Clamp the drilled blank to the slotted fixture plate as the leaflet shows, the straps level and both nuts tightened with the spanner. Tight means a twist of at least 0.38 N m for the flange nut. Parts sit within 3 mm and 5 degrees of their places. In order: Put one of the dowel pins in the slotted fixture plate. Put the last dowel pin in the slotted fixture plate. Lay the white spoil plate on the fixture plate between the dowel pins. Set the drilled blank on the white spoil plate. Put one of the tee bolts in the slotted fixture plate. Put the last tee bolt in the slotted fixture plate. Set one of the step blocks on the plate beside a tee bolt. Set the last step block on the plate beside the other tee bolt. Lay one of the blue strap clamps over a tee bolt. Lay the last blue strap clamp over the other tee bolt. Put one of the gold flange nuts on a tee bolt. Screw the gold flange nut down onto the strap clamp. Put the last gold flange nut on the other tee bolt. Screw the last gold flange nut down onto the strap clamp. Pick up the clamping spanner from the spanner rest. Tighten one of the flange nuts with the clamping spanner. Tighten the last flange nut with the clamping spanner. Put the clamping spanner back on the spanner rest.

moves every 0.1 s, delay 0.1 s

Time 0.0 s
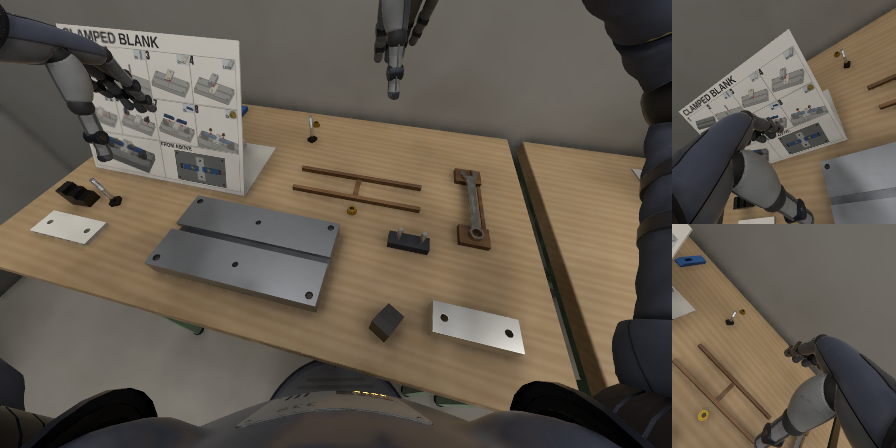C554 R517535346500600500499500600096t515488623i521606624m504606625r487607622l472604602e587524310 L425546330500600500501500400096t515512623i521394624m504394625r487393622l472396602e372553282

hold
R500499500 L500499500
R500495500e500495500 L500495500e500495500
R500490500e500490500 L500490500e500490500
R500486499e500486500 L500486499e500486499
R500482499e500483500 L500482499e500483500
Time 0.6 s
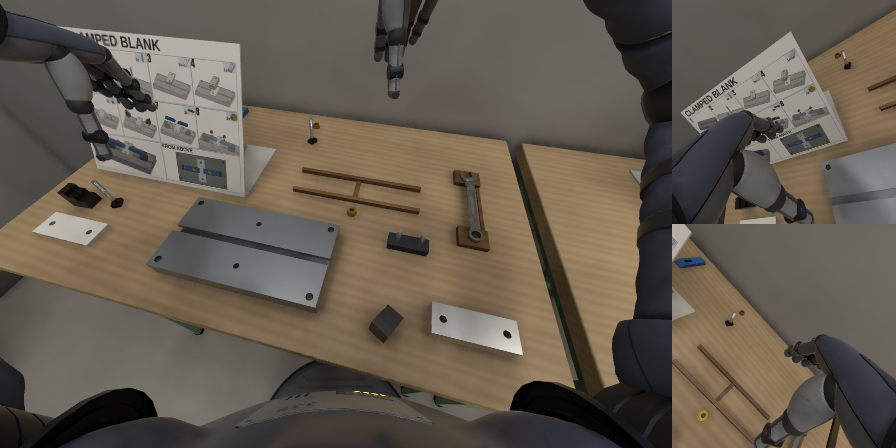C554 R517534346500600500499500600096t515488623i521606624m504606625r487607622l472604602e587524309 L425546330500600500501500400096t515512623i521394624m504394625r487393622l472396602e372553282

R500478500e500479500 L500478500e501479501
R500474500e499476500 L501475500e501476502
R500474500e499476500 L501474500e501476502
R500476500e500477500 L500476500e501477501
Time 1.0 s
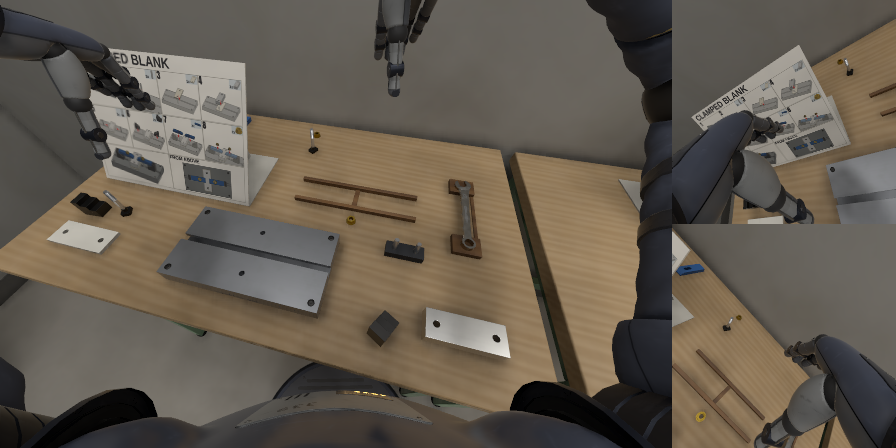C554 R517533346500600500499500600096t515488623i521606624m504606625r487607622l472604602e587522309 L425545330500600500501500400096t515512623i521394624m504394625r487393622l472396602e372551283

R500478500e501478500 L500478500e500478500
R500478500e500477500 L500477500e500477500
R500478500e500478500 L500477500e500477500
R501477499e500478500 L500478499e500478500
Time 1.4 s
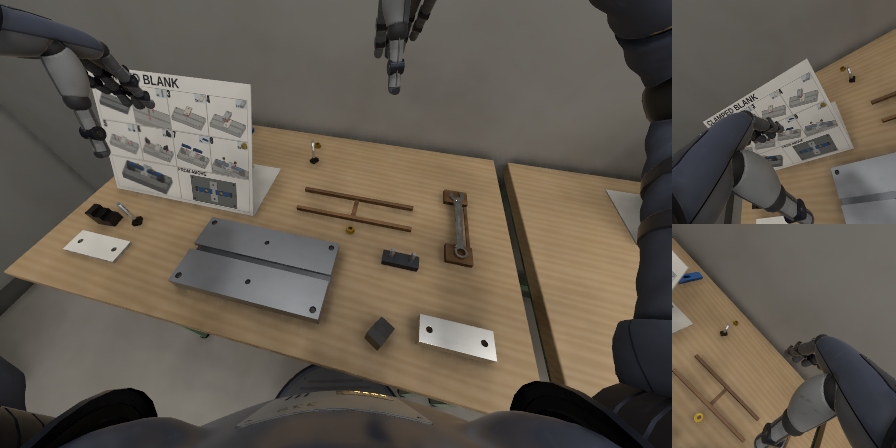C554 R517533346500600500499500600096t515488623i521606624m504606625r487607622l472604602e587522309 L425544330500600500501500400096t515512623i521394624m504394625r487393622l472396602e373551283

R501477499e500478500 L500478499e500478500
R500478500e500477500 L500477500e500477500
R500478500e500477500 L500477500e500477500
R500477500e500477500 L500477500e500477500
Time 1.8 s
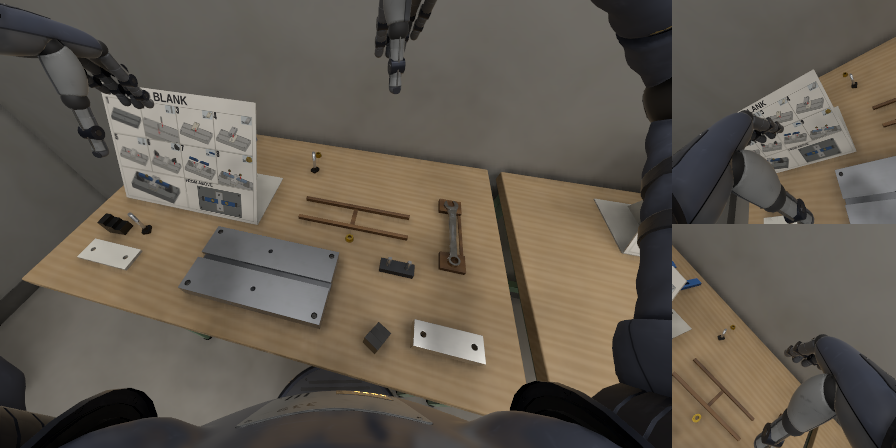C554 R517533346500600500499500600096t515488623i521606624m504606625r487607622l472604602e587523309 L425544330500600500501500400096t515512623i521394624m504394625r487393622l472396602e373552283

R500477500e500478500 L500478500e500478500
R500479500e500479500 L500479500e500479499
R500480500e500479500 L500480500e500479499
R500480500e501479500 L500479500e500479499
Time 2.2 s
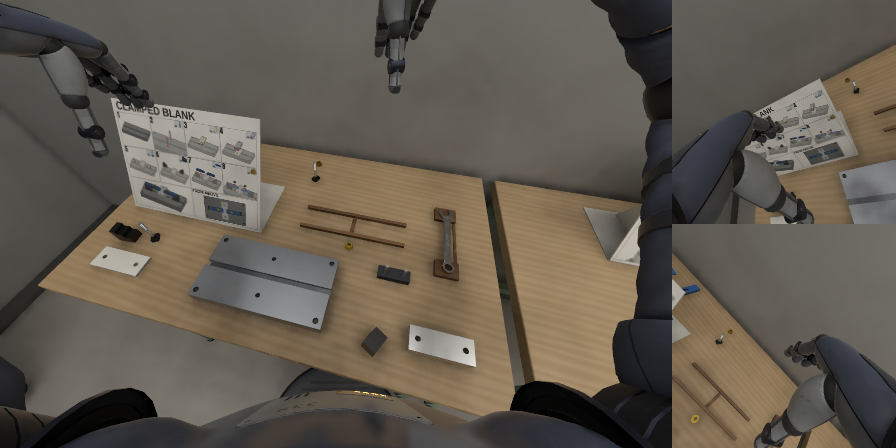C554 R517533346500600500499500600096t515488623i521606624m504606625r487607622l472604602e587522309 L425544330500600500501500400096t515512623i521394624m504394625r487393622l472396602e372551283

R500478500e500478500 L500478500e500478500
R500477499e500478500 L501477499e500478500
R500478499e500478500 L501478499e500478500
R500478500e500478500 L500478500e500478500
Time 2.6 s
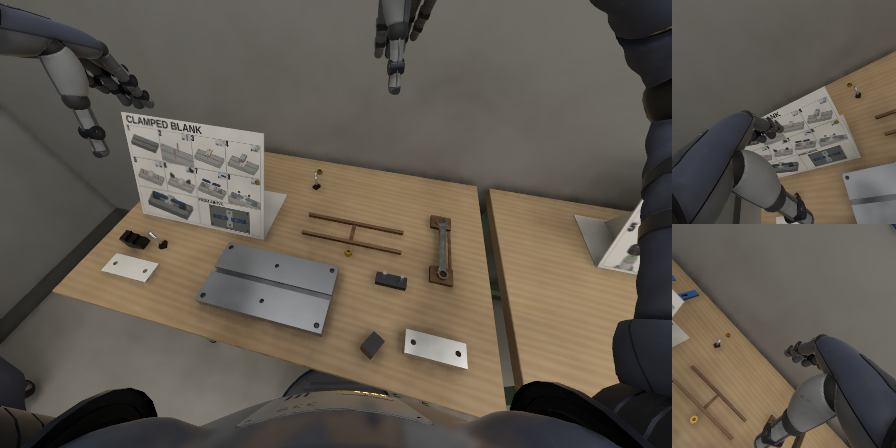C554 R517533346500600500499500600096t515488623i521606624m504606625r487607622l472604602e587522309 L425544330500600500501500400096t515512623i521394624m504394625r487393622l472396602e372551283

R500478500e500478500 L500478500e500478500
R500478500e500478500 L500478500e500478500
R500481500e501480500 L500481500e499480499
R501485500e502483500 L500485500e498482497
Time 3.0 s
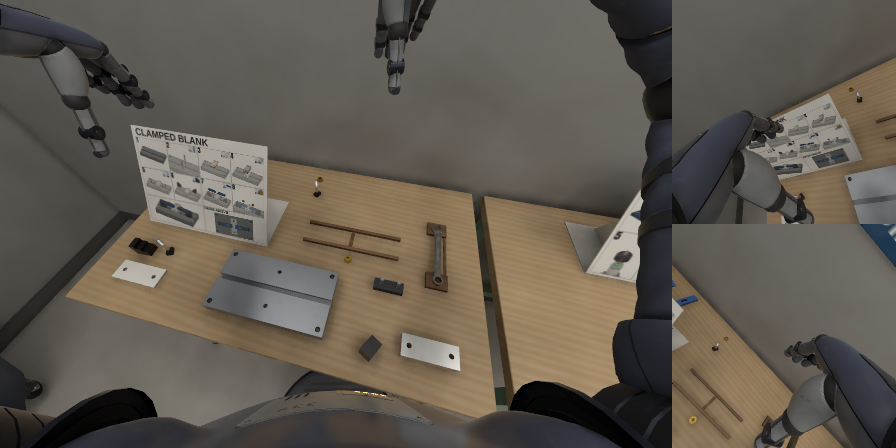C554 R517533346500600500499500600096t515488623i521606624m504606625r487607622l472604602e587522309 L425544330500600500501500400096t515512623i521394624m504394625r487393622l472396602e372552283

R501489500e502487500 L500489500e498487497
R500493500 L500494500e500492499
hold
L500499500
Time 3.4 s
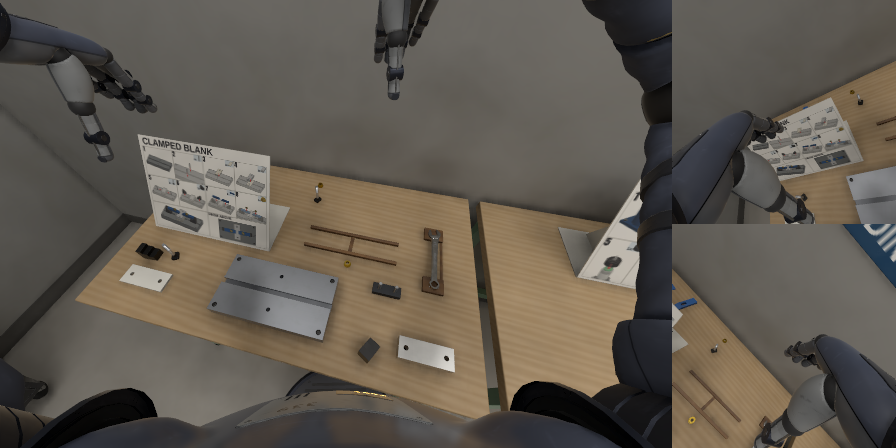C554 R517535346500600500499500600096t515488623i521606624m504606625r487607622l472604602e588524310 L425546330500600500501500400096t515512623i521394624m504394625r487393622l472396602e372553282

R500500500
hold
hold
B500500499
B500500494
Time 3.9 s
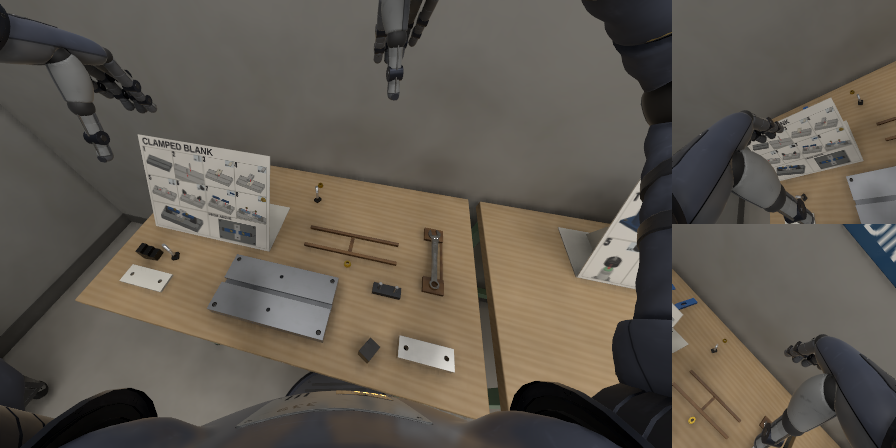C554 R517535346500600500499500600096t515488623i521606624m504606625r487607622l472604602e588524309 L425546330500600500501500400096t515512623i521394624m504394625r487393622l472396602e372553282

B500500487
B500500479
R502499500 B500500472
B500500465
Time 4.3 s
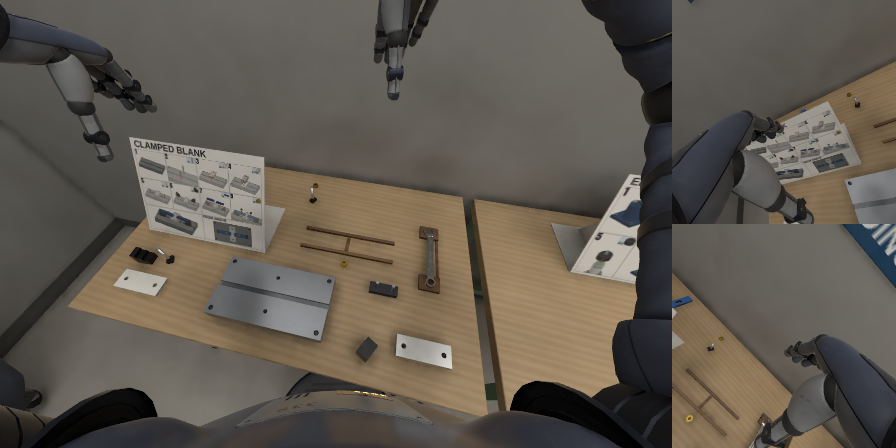C554 R517535346500600500499500600096t515488623i521606624m504606625r487607622l472604602e589524308 L425546330500600500501500400096t515512623i521394624m504394625r487393622l472396602e373553283

L502499500 B500500458
B500500452
R501500500 L501500500 B500500446
B500500441
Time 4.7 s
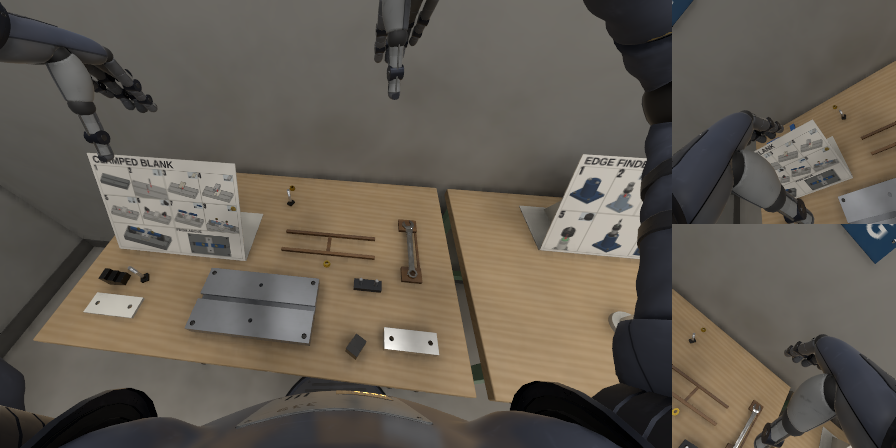C554 R517535346500600500499500600096t515488623i521606624m504606625r487607622l472604602e590524307 L425546330500600500501500400096t515512623i521394624m504394625r487393622l472396602e374553285

R502500499 L501500500 B500500436
B500500431
L501499500 B500500427
B500500424
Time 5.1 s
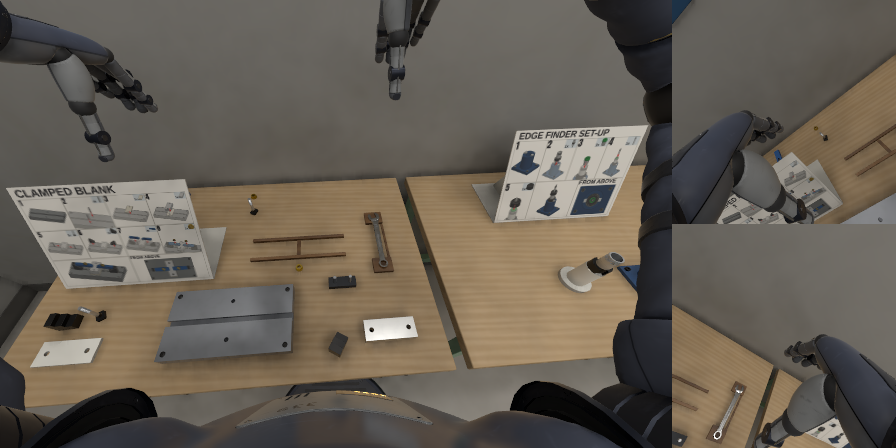C554 R517535346500600500499500600096t515488623i521606624m504606625r487607622l472604602e591524307 L425546330500600500501500400096t515512623i521394624m504394625r487393622l472396602e374553286

B500500421
B500500418
B500500416
B500500415
